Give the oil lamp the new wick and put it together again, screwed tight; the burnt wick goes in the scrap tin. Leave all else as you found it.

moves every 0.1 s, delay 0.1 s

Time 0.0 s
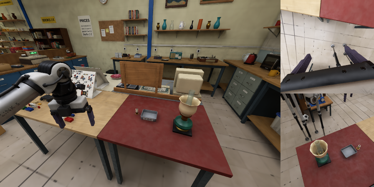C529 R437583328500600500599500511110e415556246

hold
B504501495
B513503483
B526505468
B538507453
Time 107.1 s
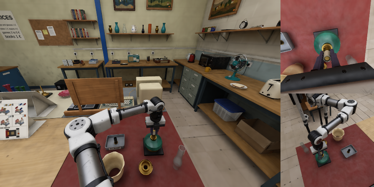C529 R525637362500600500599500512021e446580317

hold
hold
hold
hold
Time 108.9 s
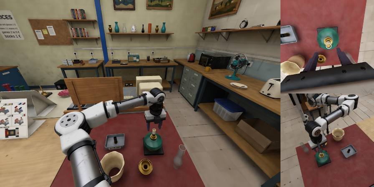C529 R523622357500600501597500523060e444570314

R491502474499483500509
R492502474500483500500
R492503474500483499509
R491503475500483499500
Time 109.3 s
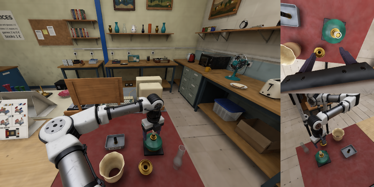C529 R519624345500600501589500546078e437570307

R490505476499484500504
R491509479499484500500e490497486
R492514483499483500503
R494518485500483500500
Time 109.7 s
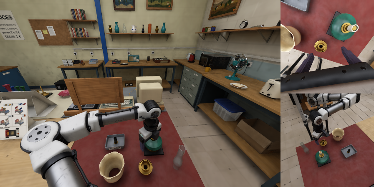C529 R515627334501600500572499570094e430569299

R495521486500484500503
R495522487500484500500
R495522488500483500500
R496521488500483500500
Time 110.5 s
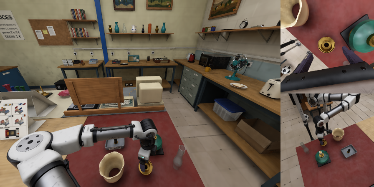C529 R511644325500600500535500594097e426574295

R500514500500495500500
R500512500500496500500
R500509500500497500500
R500505500
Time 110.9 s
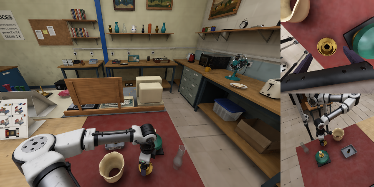C529 R511650324500600500528500596102e426579296

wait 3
R500500500500500500503
hold
hold
R500503500500500500497
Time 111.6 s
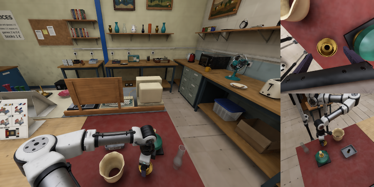C529 R511651324500600500527500596102e426579296

R500507501
R500512501500500500496
R500515501e499505501
R499517500
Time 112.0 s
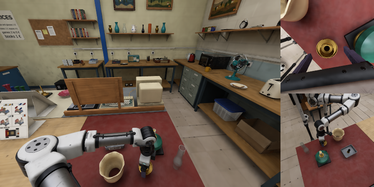C529 R511655325500600500527500596099e426581296

R499517499500500500497
R500517499
R499516500
R499512500
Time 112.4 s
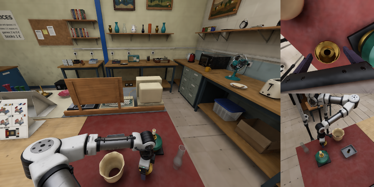C529 R511663324500600500527500596101e427585297

R500509500500500500506
hold
hold
R500500500
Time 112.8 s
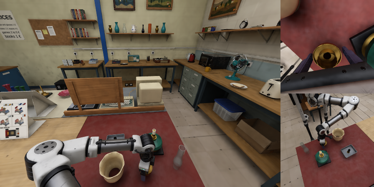C529 R511666324500600500527500596097e427587297

hold
R500500500500500500503
hold
R500500500500500500496
hold
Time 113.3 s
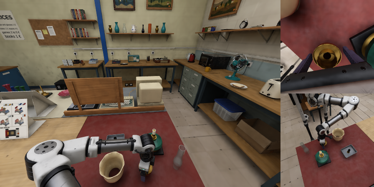C529 R511666324500600500527500596100e427587297

hold
R500500500500500500488
R499500500
hold
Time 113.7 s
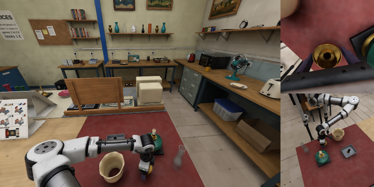C529 R511666324500600500527500596084e427587297

hold
R500500500500500500460
R500500500500500500460
R500500500500500500490
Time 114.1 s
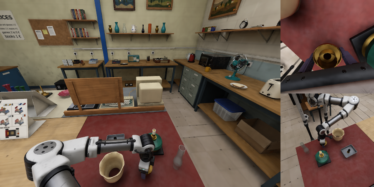C529 R510666324500600500527500596078e427587297

R500500500500500500490
R500500500500500500490
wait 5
R500495500
R500488500e499491500
R500480500500499500500
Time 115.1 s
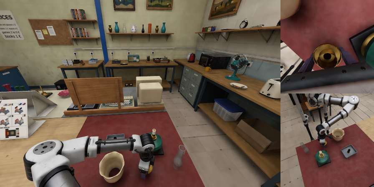C529 R510664324500600500527500596078e427585296

R500475501501498500500
R500473500500498500500
R500473500500498500500e499483497
R500473500500498500500
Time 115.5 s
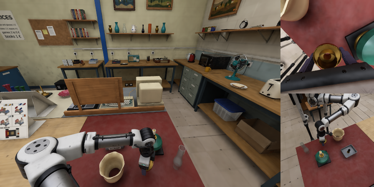C529 R510652325500600500524499597078e426579295

R500472502500498500500
R501470505500497500500
R503469507500496500500
R505468510499495500500
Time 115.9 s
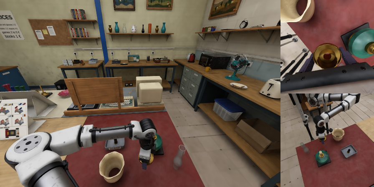C529 R511641326500600501520499598078e426574294

R505467512499494500500e507481505
R505466513500493500500
R506467514500494500500
R508473518500494500500
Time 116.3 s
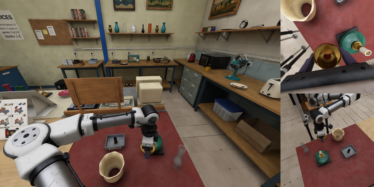C529 R513626331501600500511500599078e429566296

R509481522500494500500
R510490526500494500500
R509495529501494500500
R510498531501494500500
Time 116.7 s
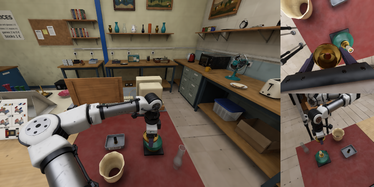C529 R517619341500600500502500600078e434562302

R511498531500494500500e518496517
R512498529500494500500
R512497527501494500500
R509499522501496500500
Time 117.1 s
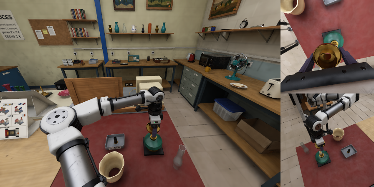C529 R522618354500600500493500600078e442561309

R506502516
R504504511
R504504508
R503505505
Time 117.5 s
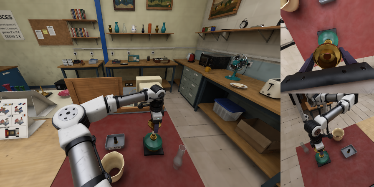C529 R525619361501600500491500600078e447562314

R501505502
R499505501
R499505500
R499504500
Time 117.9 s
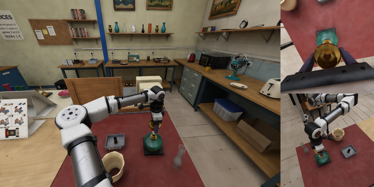C529 R525621362500600500491500600078e447564315

R499503500
hold
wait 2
R500501500
R501502500
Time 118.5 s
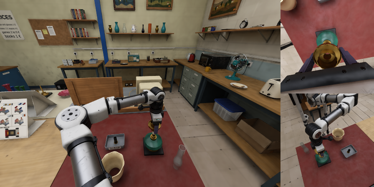C529 R524622362500600500491500600078e447564315

R501503500
R501504500
R501505500
R501505500e501498501
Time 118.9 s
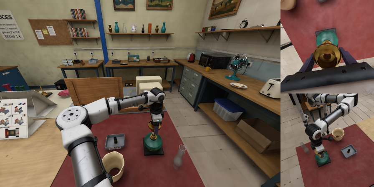C529 R525624362500600500491500600078e447565315

R501504500
R500504500500499500500
R500505500
R500504501
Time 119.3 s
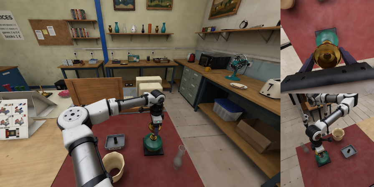C529 R525627362500600500490500600078e447566315

R501504500
R501504500
R501504499
R500504499
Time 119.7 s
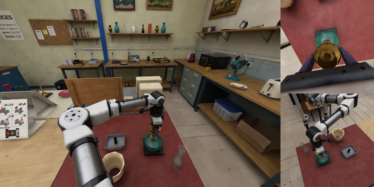C529 R525628362500600500490500599078e447567316

R500504500
R500505500
hold
hold
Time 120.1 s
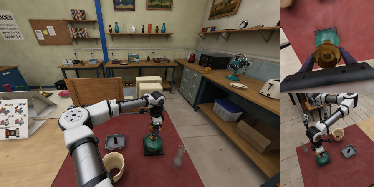C529 R526629362501600500490500599078e447567316

hold
R499503500
R499500501
R499496500
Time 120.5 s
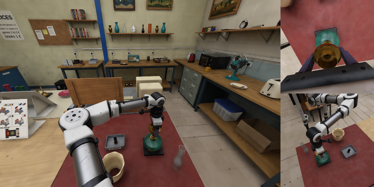C529 R525630361500600500490500599078e447567316

R500495500
R500497500500500498500
R500498500500500496500
R500499500500500495500
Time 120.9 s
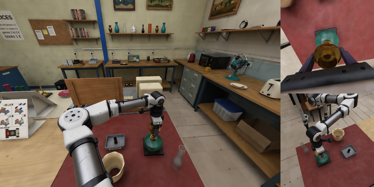C529 R525628362502600500490500600078e446568315

R500499500501500496500
R500499500501500496500
R500499500500500497500
hold
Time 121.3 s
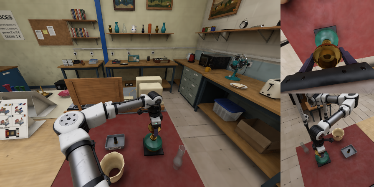C529 R525628362508600501490500600078e444569314

hold
R501500499
R501501499
hold
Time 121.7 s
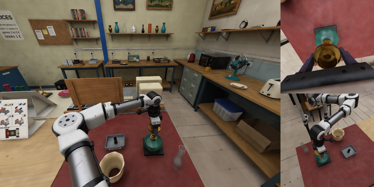C529 R525628361509600501490500600078e443570313

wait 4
R500501500
hold
R500502500
R500502499
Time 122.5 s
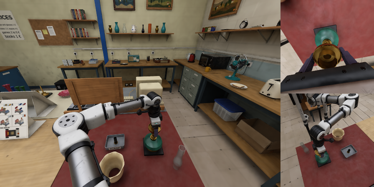C529 R525629361509600501490500600078e443570313

R500502499
R500501500
hold
R500500500
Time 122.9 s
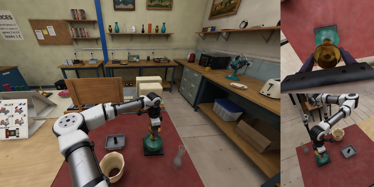C529 R526630361509600501490500600078e443571313

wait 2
R500502500
R500504500
R500506500
R500507501
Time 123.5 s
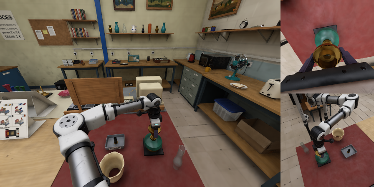C529 R525631361509600501490500600078e443571314

R499508501
R499508501
R499508501e499501499
R499508500
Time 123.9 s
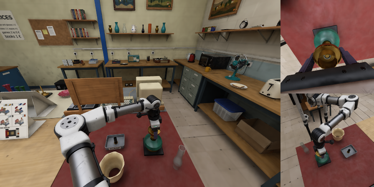C529 R525635362509600501490500600078e443573314

R500507500
R500506500
R500505500
R501503500
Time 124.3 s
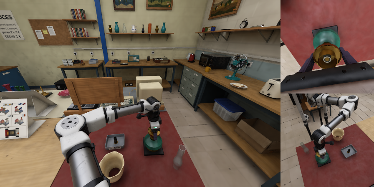C529 R525637362509600501490500600078e443573314

R501503500
R500505500
hold
R500506500
hold
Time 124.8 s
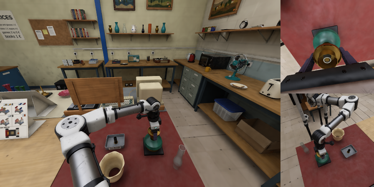C529 R525637362509600501490500600078e443574314

hold
hold
hold
hold
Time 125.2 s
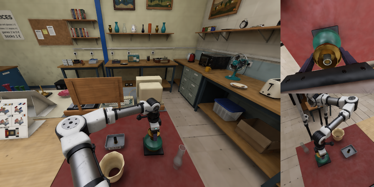C529 R525638362509600500490500600077e443575314

hold
R501500500
R501500500501500500515
hold
R501500500
hold
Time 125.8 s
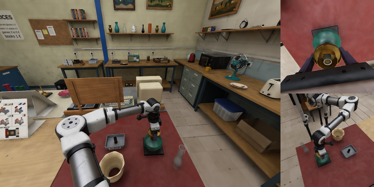C529 R525638362509600501490500600077e443574314

hold
hold
hold
R500500500499500501500
R500501500499500502500
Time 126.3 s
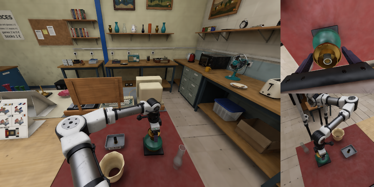C529 R525638362509600501490500600092e443574314

R499501500500500504500
R498501500500500506500
R499501500500500505500
R499501500499500503500
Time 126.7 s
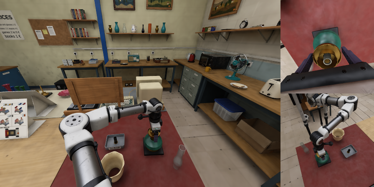C529 R525639362502600501490500600092e446572316

R499500500499500502500
hold
hold
hold
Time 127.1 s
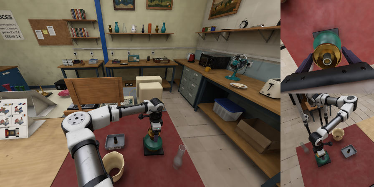C529 R525639362500600500490500600092e447572317

R500500500501500500491
R500500500501500500460
R500500500500500500460
R501500500500500500460
R501500500500500500460
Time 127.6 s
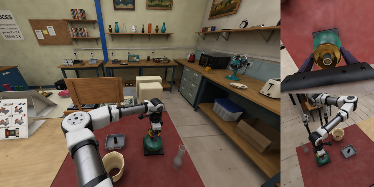C529 R525639362500600500490500600078e447572317

R501500500500500500490
R500500500500500500490
R500500500500500500490
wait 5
R501501500500504500500
R500501500500509500500e500499500
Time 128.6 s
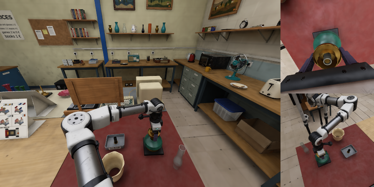C529 R525639362500600500491500600077e447572317

R500501500500514500500
R500501500500518500500
R500501500500520500500
R500501500500520500500
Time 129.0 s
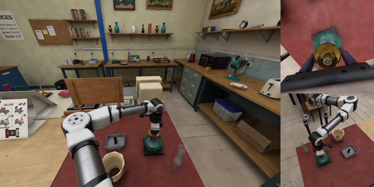C529 R525639362500600500517500599077e447573317

R500501500500520500500e500500500
R500501500500520500500
R500501500500520500500
R500501500500519500500
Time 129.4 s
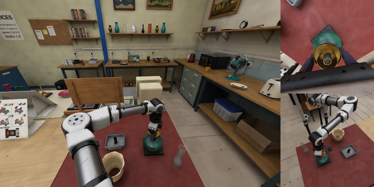C529 R525639362500600500542500591077e446573317

R500501500500519500500
R500501500500520500500e500500500
R500501500500520500500
R500501500500519500500
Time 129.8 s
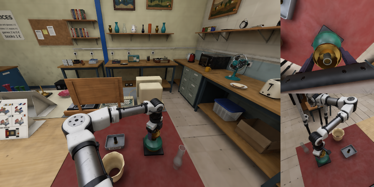C529 R525640362500600500570500572077e446574317

R500501500500519500500
R501501500500520500500
R501501500500520500500
R500501500500519500500e501499500
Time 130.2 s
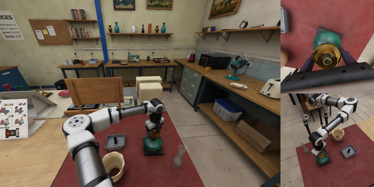C529 R525640362500600500586500552077e446576317

R500501500500519500500
R500500500500520500500
R500501499500520500500
R499501499500519500500
